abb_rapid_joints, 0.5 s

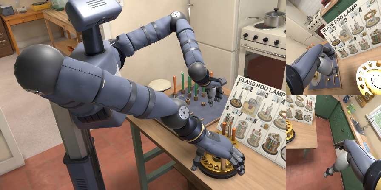R joints 7 135 -21 133 86 -23 49, 414 -373 340, 0 0 -100, 100 0 0, 96, tips 15 -12 123, 21 106 124, 4 106 125, -13 107 122, -28 104 102. L joints 107 21 -118 110 -110 92 -44, 512 118 241, 2 3 -100, -68 -73 -3, 32, tips 15 -23 124, 24 -70 125, 7 -70 125, -10 -40 66, -21 -39 59. Torso joints 780. Base. Camera 287 -917 892, -8 87 -49, 99 3 -11
T_ROB_R: MoveAbsJ [6.5,134.6,-21.3,132.7,86.4,-22.8,49.3], vmax, fine, tool0;
T_ROB_R: g_MoveTo 96.0;
T_ROB_R: Set_thumb [14.9,-11.9,123.1];
T_ROB_R: Set_index [21.1,105.6,124.2];
T_ROB_R: Set_middle [3.9,106.2,125.3];
T_ROB_R: Set_ring [-12.6,106.7,121.6];
T_ROB_R: Set_little [-28.2,104.4,102.2];
T_ROB_L: MoveAbsJ [106.8,20.6,-117.7,109.7,-109.5,92.2,-43.5], vmax, fine, tool0;
T_ROB_L: g_MoveTo 32.2;
T_ROB_L: Set_thumb [14.6,-23.1,124.0];
T_ROB_L: Set_index [24.0,-70.2,125.0];
T_ROB_L: Set_middle [6.6,-70.4,125.5];
T_ROB_L: Set_ring [-9.8,-40.0,65.9];
T_ROB_L: Set_little [-21.3,-39.0,59.2];
Set_torso [780.3];
Set_base [0.0,0.0,0.0];

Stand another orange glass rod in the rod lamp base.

T_ROB_R: MoveAbsJ [6.6,134.7,-21.3,132.8,86.3,-22.8,49.4], vmax, fine, tool0;
T_ROB_L: MoveAbsJ [111.4,41.7,-125.8,125.9,-121.9,85.5,-52.9], vmax, fine, tool0;
T_ROB_L: g_MoveTo 32.3;
T_ROB_L: Set_thumb [14.8,-23.7,124.5];
T_ROB_L: Set_index [23.9,-69.9,125.4];
T_ROB_L: Set_middle [6.5,-70.3,124.7];
T_ROB_L: Set_ring [-9.8,-40.0,66.1];
T_ROB_L: Set_little [-21.1,-39.1,59.4];
